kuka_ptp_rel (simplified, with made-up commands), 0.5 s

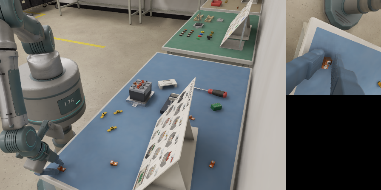R joints 45 52 100 16 50 -71, 406 -299 26, -9 39 -92, -21 89 40, 19. Torso joints 269. Base. Camera 993 -595 732, -45 69 -57, 84 54 -2

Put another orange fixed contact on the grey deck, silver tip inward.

PTP_REL {A1 -0.21, A2 1.09, A3 -0.09, A4 0.34, A5 -0.98, A6 -0.24}
